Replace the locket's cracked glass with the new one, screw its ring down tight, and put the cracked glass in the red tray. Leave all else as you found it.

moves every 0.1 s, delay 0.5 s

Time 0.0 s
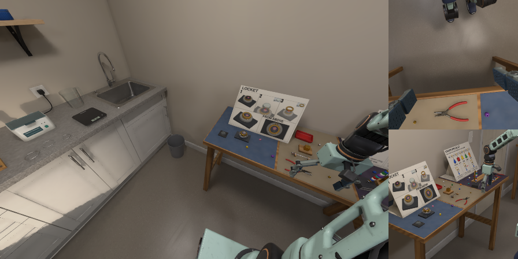C543 R613623310500600500407499536138e557504263

hold
B503498504
B512493515
B524487530
B536482543
B546478554
B552475561
B555474566
B555474567
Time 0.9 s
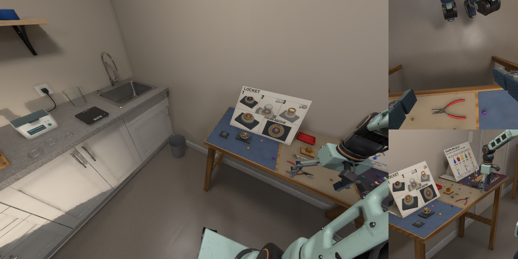C542 R613623310500600501407500536138e557504264

B552475564
B547477557
B539481547
B529486535
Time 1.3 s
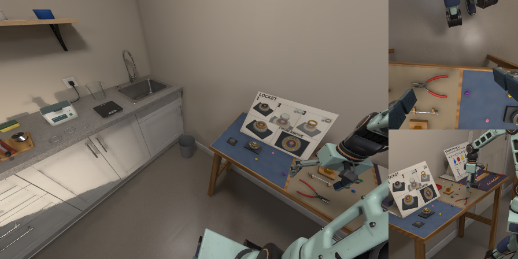C543 R613623310500600500407500536138e557504263

B517492521
hold
hold
hold
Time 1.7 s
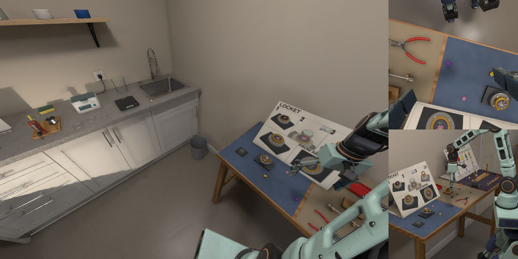C543 R613623310499600500407500536138e557504263

hold
hold
hold
R499500503500512500460
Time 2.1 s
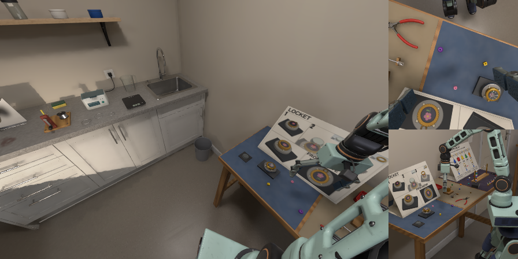C543 R613623310500600500407500536138e557504264

R498500506500526500460
R496501509500537500460
R495501512500544500460
R493501516500548500460
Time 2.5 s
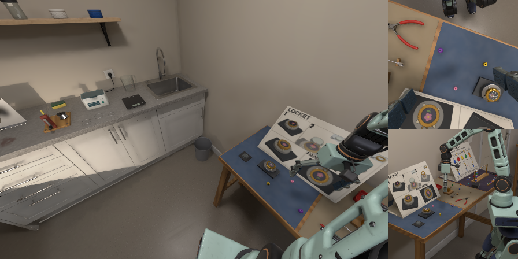C543 R613623310500600500407500536138e557504263

R492502520500549500460
R491503523500548500473
R490504525500548500500
R488504528500548500500
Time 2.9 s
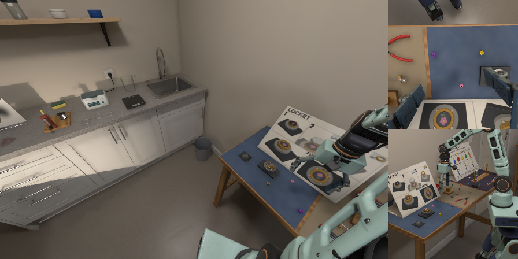C543 R611623314500600500437500578099e557504266

R487503531500548500500
R487503530501548500500
R489505526501548500500
R490505523500549500500
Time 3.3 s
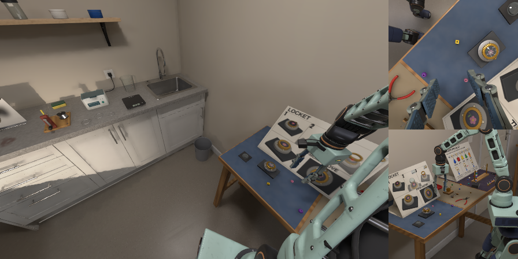C543 R608624324500600500506500600058e555506272

R492504521500548499500
R493505518500548499500
R494507515501549500500
R496509511501549500500
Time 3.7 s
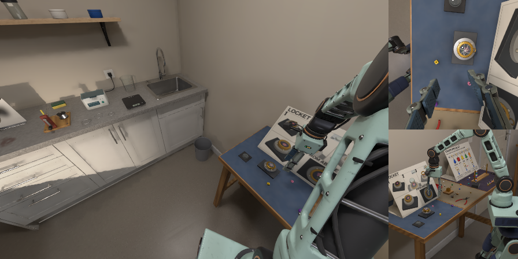C543 R603626337500600500571500570058e553509281

R498509506500547500500
R499507502500540500500
R500505500500531500500
R500503499500517500500
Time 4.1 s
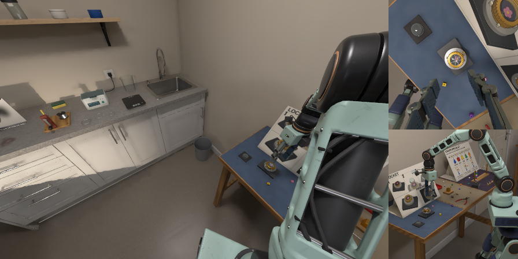C543 R600628345500600500600500505058e549513289

hold
hold
hold
hold
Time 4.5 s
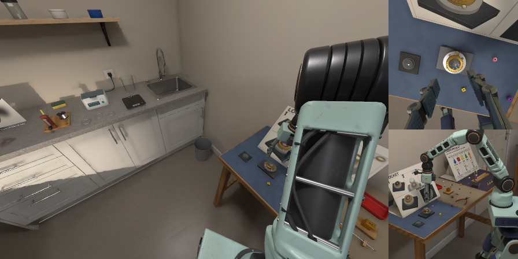C543 R600632347500600499585500447058e545516294

R503503503
R506507505
R507515505
R506521505
R504525504
